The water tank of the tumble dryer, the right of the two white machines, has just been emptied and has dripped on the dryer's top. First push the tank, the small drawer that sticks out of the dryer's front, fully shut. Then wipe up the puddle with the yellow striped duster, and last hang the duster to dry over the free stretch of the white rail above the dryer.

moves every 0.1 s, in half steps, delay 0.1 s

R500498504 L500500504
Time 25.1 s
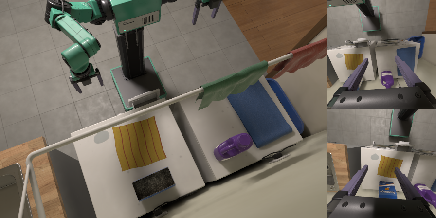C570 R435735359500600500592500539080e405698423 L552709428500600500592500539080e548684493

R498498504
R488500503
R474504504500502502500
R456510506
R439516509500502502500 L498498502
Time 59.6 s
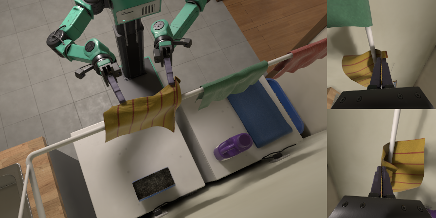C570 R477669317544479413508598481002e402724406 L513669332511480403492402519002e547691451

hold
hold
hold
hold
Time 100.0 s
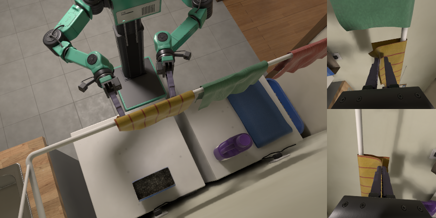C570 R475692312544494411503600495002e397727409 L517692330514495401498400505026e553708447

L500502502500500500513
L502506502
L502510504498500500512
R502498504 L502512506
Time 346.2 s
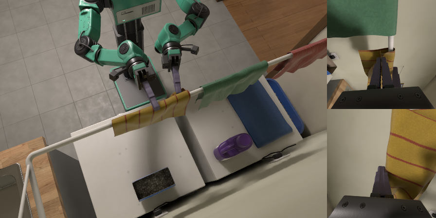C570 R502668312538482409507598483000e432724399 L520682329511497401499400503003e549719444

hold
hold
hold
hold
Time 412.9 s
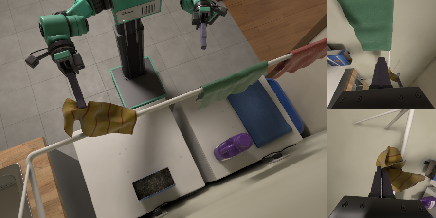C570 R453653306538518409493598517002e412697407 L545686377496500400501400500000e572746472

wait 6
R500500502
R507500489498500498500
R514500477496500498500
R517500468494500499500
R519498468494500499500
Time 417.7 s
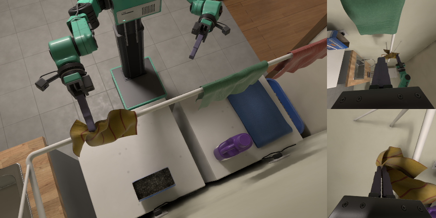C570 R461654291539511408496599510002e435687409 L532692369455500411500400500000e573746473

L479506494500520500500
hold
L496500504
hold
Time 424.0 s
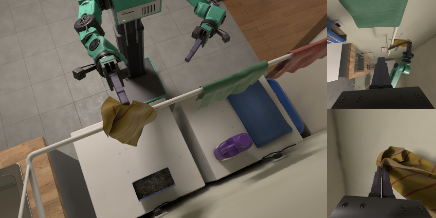C570 R483632299536464414514593467002e436698404 L530693368447500415500400500000e573745472

R486524497508500505500
R484522499510500503500
R482520500510500503500
R480518498508500505500
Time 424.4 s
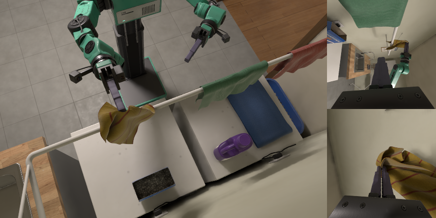C570 R480637297537471412511596473002e430698403 L530693368447500415500400500000e573745472

R480516498508500505500
R480518498510500503500
R478518498510500503500
R478518500510500505500
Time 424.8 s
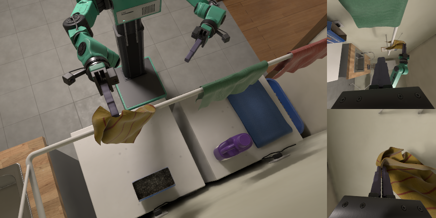C570 R476641296538478410508598480002e426697404 L530693368447500415500400500000e573745472

R478518500510500505500
R480518502510500505500
R478516502510500505500
R480516502510500503500
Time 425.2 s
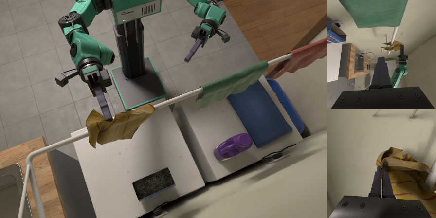C570 R471645295539487409505599488002e422696405 L530693368447500415500400500000e573745472

R490510503506500501500e496492504
hold
R498498504
hold
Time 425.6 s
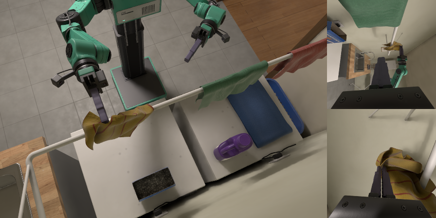C570 R470647294539490408504599491002e421695406 L530693368447500415500400500000e573745472

hold
hold
hold
hold
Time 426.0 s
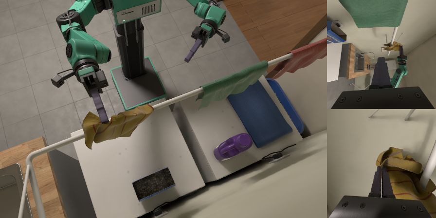C570 R470646294539490408504599491002e421695406 L530693368447500415500400500000e573745472

hold
hold
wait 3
R498494518502500502500
R495490531504500502500
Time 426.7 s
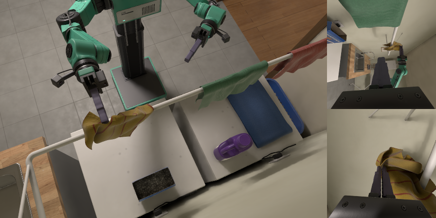C570 R470647294539490408504599491002e420695406 L530693368447500415500400500000e573745472

R493488535504500502500 L498498504
R493488535504500502500
R493492533506500503500
R492500527508500503500
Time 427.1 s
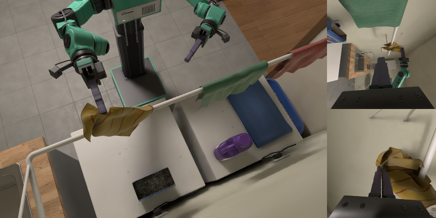C570 R468644301538494408503600494002e415694408 L530693368447500415500400500000e573745472

R489510517508500503500
R487520507508498503500
R486524499508498503500
R486524497508500503500
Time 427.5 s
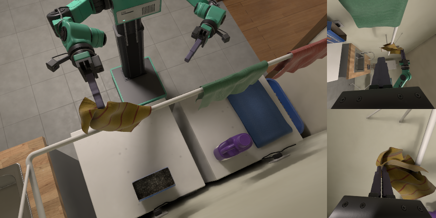C570 R466647303539500408500600500002e412694408 L530693368447500415500400500000e573745472

R486524499508500505500
R488522501508500505500
R494512502506500501500
hold
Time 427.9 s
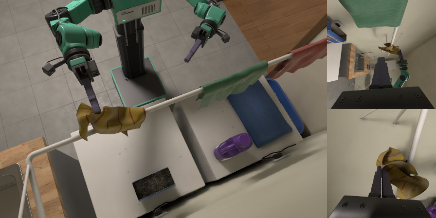C570 R463652302539507408497600506002e411695409 L530693368447500415500400500000e573745472

hold
R500498504
hold
R500498502
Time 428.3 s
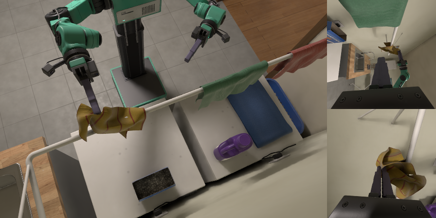C570 R463653302539507408497600507002e411695408 L530693368447500415500400500000e573745472

R500498500
hold
R500498504
hold
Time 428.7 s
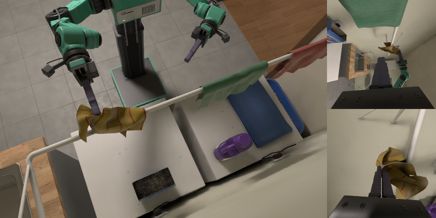C570 R463653301539507408497600507002e412694408 L530693368447500415500400500000e573745472

hold
hold
hold
hold
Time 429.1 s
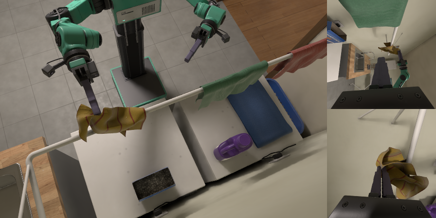C570 R463652301539507408497600507002e412694408 L530693368447500415500400500000e573745472

hold
hold
hold
R503500490498500500500
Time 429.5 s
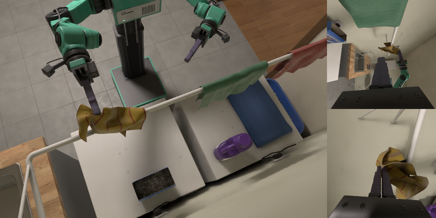C570 R463652301539507408497600507002e412694408 L530693368447500415500400500000e573745472

R508502475
R509504469498502500500
R509504469496502498500
R506506471
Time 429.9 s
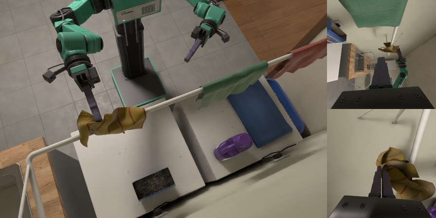C570 R465653295539506408498600505002e420694407 L530693368447500415500400500000e573745472

R498510476
R489512485
R483516493
R482518498
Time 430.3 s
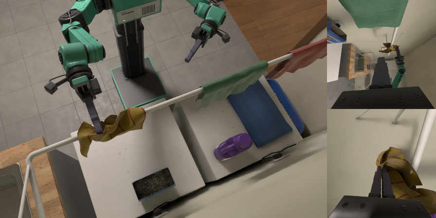C570 R464656290539505408498600504002e424694406 L530693368447500415500400500000e573745472

R482520498502500502500
R482518496
R484518497502500500500
R484520497502500500500
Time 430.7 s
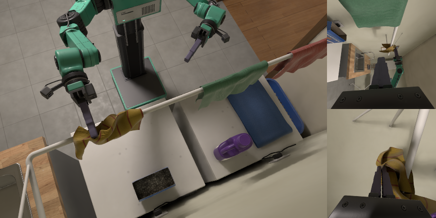C570 R460660288539506408498600505002e421696405 L530693368447500415500400500000e573745472

R484518497502500502500
R488510501
hold
hold
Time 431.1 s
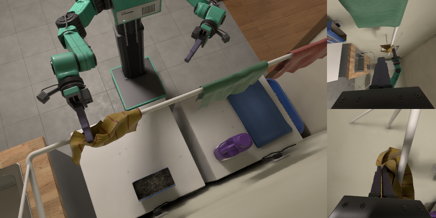C570 R457664286539507408497600507002e420697405 L530693368447500415500400500000e573745472

hold
hold
hold
R501500508
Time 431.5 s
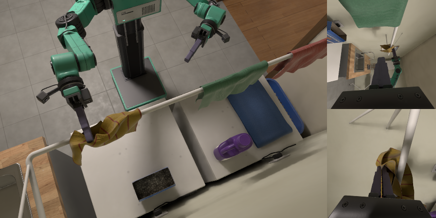C570 R457663286539507408497600507002e420697405 L530693368447500415500400500000e573745472

hold
hold
R500498506
hold
